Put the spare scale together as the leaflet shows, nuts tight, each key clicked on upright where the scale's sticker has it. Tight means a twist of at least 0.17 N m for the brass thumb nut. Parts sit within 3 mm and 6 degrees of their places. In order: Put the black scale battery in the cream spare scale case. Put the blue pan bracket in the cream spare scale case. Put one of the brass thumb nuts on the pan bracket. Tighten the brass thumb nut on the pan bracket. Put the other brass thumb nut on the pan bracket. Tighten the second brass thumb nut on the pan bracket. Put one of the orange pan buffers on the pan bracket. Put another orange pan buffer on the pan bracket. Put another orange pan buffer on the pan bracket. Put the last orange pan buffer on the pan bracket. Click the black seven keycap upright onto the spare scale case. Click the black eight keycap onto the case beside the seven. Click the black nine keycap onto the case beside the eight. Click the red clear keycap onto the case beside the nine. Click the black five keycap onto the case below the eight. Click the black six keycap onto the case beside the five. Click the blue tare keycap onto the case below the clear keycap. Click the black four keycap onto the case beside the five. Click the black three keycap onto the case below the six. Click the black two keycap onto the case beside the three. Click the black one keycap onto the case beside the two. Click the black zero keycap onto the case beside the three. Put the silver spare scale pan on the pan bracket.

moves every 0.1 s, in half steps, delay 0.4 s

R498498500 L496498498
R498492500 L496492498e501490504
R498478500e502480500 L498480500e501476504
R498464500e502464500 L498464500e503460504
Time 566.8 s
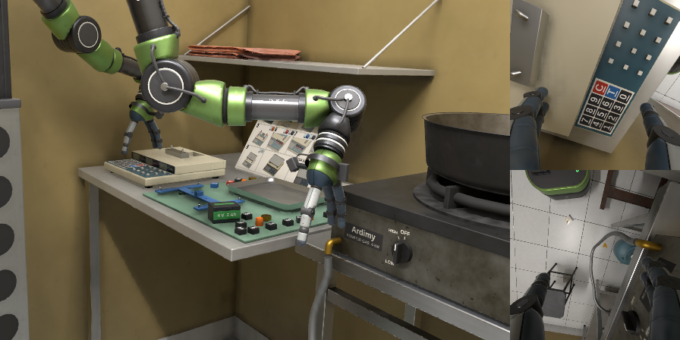C512 R534581504500600500555500584126t500425646i512574647m488574647e457517523 L408581694499600500445500416126t500575645i512426647m488426647e373494641

R498456500e502456500 L498456500e503450504
R496460500e502460500 L496460498e501456504
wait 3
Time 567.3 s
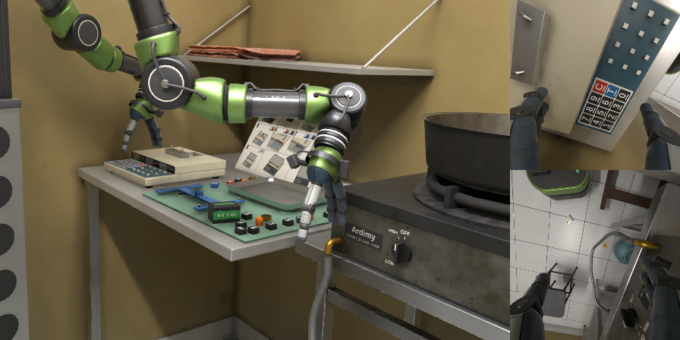C512 R534578504500600500555500584126t500425646i512574647m488574647e457514523 L408578694499600500445500416126t500575645i512426647m488426647e373490641

hold
R477502521512506487500 L508504517511500493500
R456504549524516473500 L516510530520502486500
R425504587535530458500 L509516527526512483500
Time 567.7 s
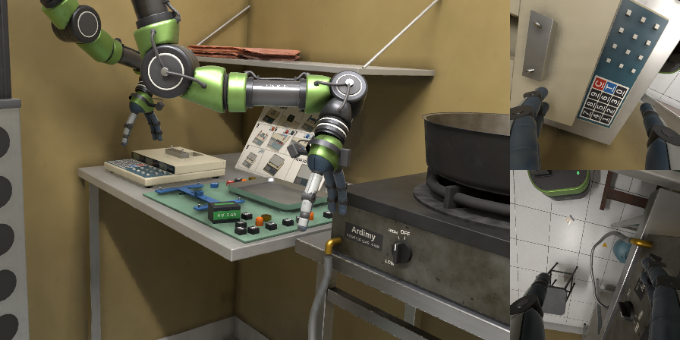C512 R534574504500600500555500584126t500425646i512574647m488574647e457510523 L408574694499600500445500416126t500575645i512426647m488426647e373487641

R407496617542542451500 L489518507526526483500
R396484640542550453500 L455522474526548483500
R395472650541554459500 L426520444526566485500
R398464657536554466500 L400508413522580489500
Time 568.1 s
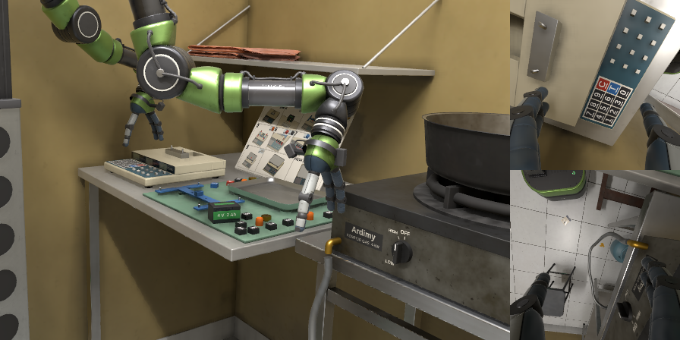C512 R532575507505600504556494582126t500425646i512574647m488574647e453512523 L410575696502600504445504416126t500575645i512426647m488426647e373488640

R400464657534554470500 L385490391517590492500
R412470640527548475500 L372472375510592497500
R425480614523538481500 L370460367505590505500
R449488572516526488500 L370448363501586510500
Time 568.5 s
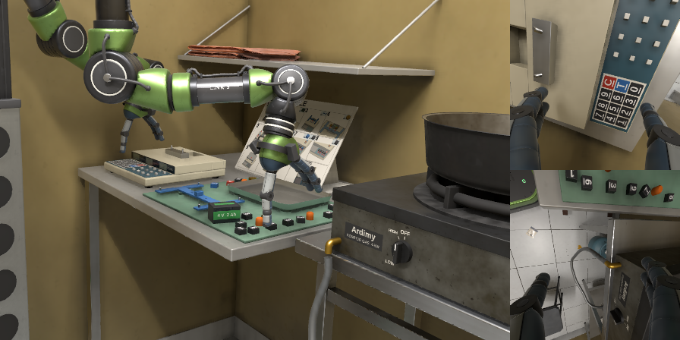C512 R517573530535591521570460559126t500425646i512574647m488574647e420514524 L404578694515597517428522435126t500575645i512426647m488426647e360504621

R471494539 L378440360496582516500
L386432361493576521500
L396430364491570523500
L412436382491558523500
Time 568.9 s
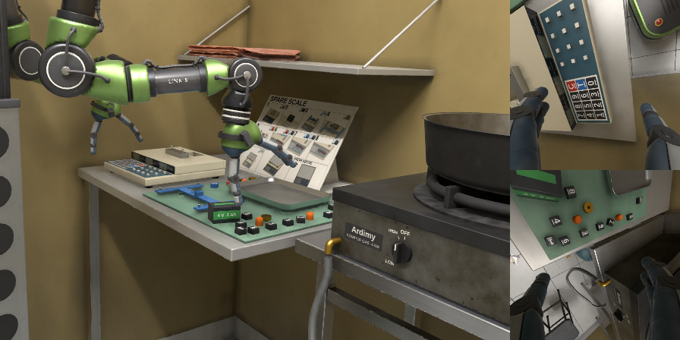C512 R505568549551583521575445537126t500425646i512574647m488574647e408512518 L388576678524596514408527471126t500575645i512426647m488426647e347513601

L431446405494546519500
L455464438496530514500
L474480465
hold
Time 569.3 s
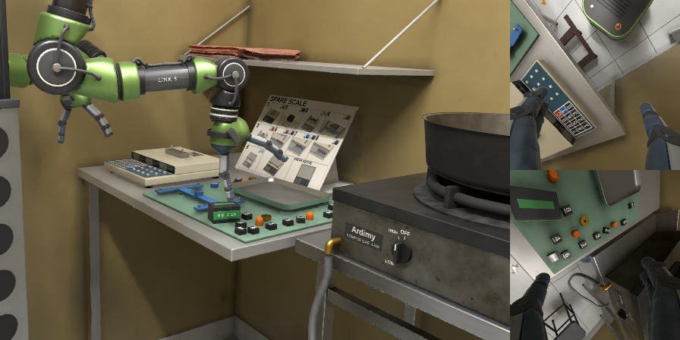C512 R502568554555581521575441530126t500425646i512574647m488574647e405511515 L369565654518598502403517515126t500575645i512426647m488426647e331514575

L497498496498502502500
hold
hold
hold
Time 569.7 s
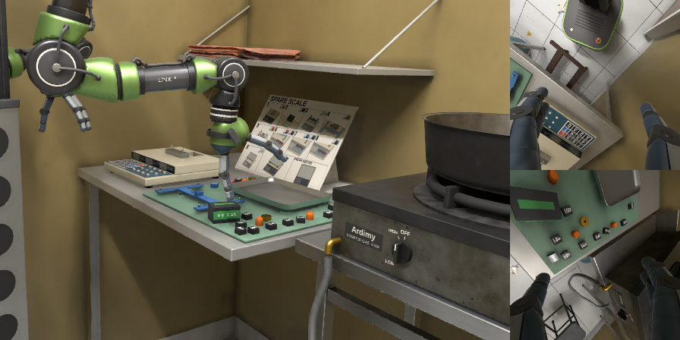C512 R501568554555581522575441530126t500425646i512574647m488574647e405511515 L361559644511599498405511531126t500575645i512426647m488426647e326513568

L498498498
hold
hold
hold
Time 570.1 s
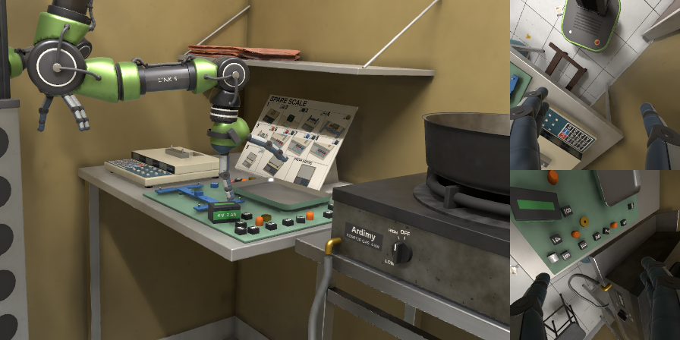C512 R502568554554581522575441530126t500425646i512574647m488574647e405511515 L361559644510599497406511531126t500575645i512426647m488426647e326513568

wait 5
B501502494
B503507482
B505513467
B508518453
B510521441
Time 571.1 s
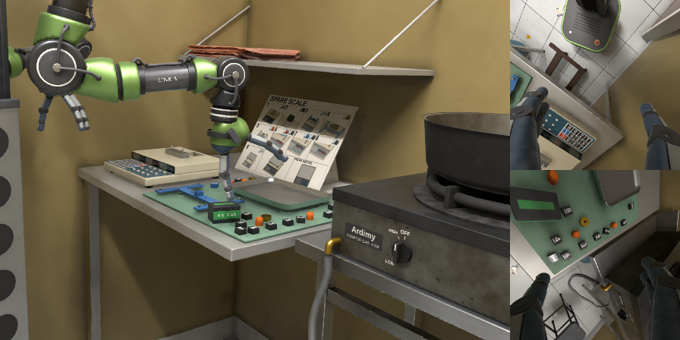C512 R502568554554581522575441530126t500425646i512574647m488574647e405511515 L361559644510599497406511531126t500575645i512426647m488426647e326513568

B512525432
B512527426
B513528423
B514528423
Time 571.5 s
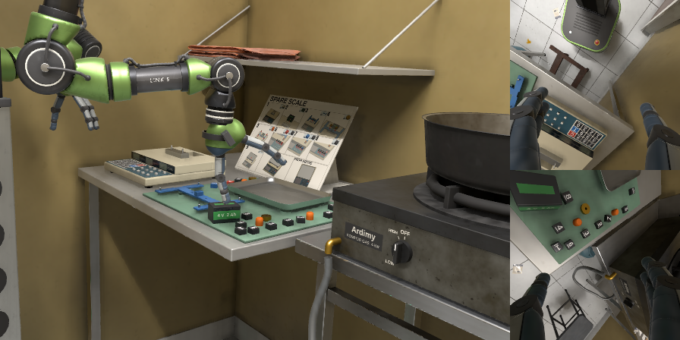C512 R499568543557581515579441520126t500425646i512574647m488574647e398511517 L371559650510599496410511543126t500575645i512426647m488426647e327513580

B513527425
B512525430
B510522439
B509519450
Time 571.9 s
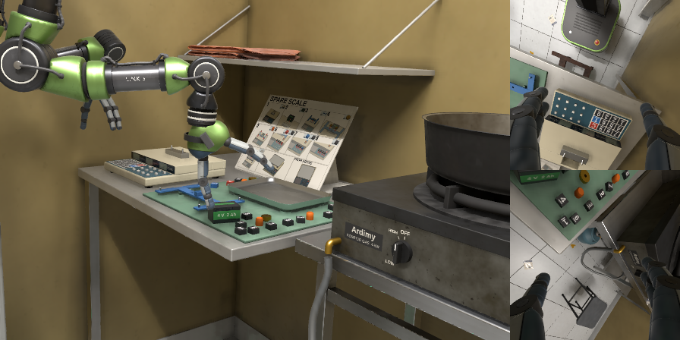C512 R492568529559581504581441505126t500425646i512574647m488574647e389511521 L386559658509599494420511559126t500575645i512426647m488426647e329513595

B506514463
B504508477
hold
hold
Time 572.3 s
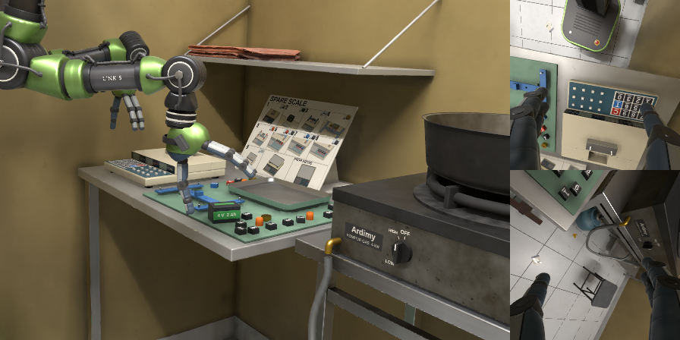C512 R483568517558581492580441490126t500425646i512574647m488574647e380511528 L404559663507599492433511573126t500575645i512426647m488426647e336513613

hold
hold
hold
hold
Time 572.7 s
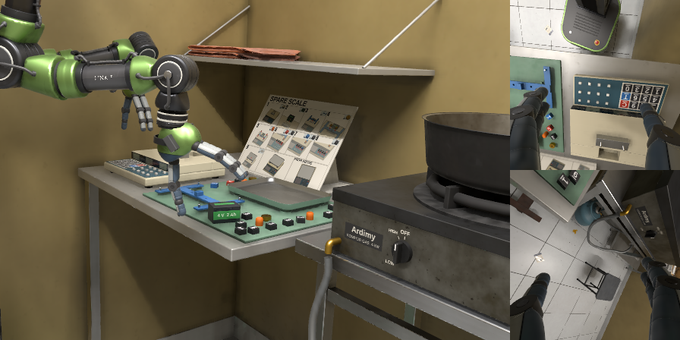C512 R480568513558581489580441485126t500425646i512574647m488574647e377511532 L409559664507599491437511577126t500575645i512426647m488426647e339513619

hold
hold
hold
L519504474500514500500t500498500i500502500m500502500
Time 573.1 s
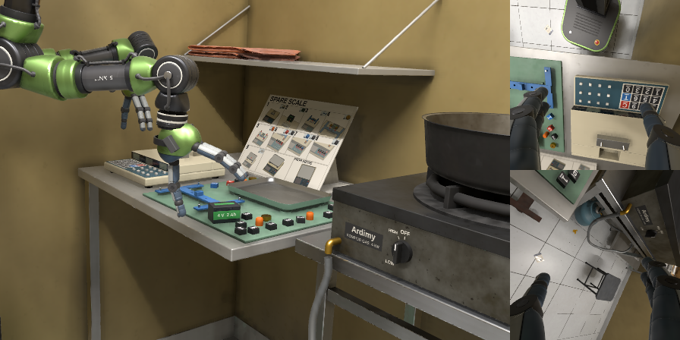C512 R480568513558581489580441485126t500425646i512574647m488574647e377511531 L409559664507599492437511577126t500575645i512426647m488426647e339513619

L543510447502532500500t500490500i500510500m500510500
L576520411502554500500t500488500i500512500m500512500
L599526381504570500500t500489500i500511500m500511500
L612530359504582500500t500489500i500511500m500511500
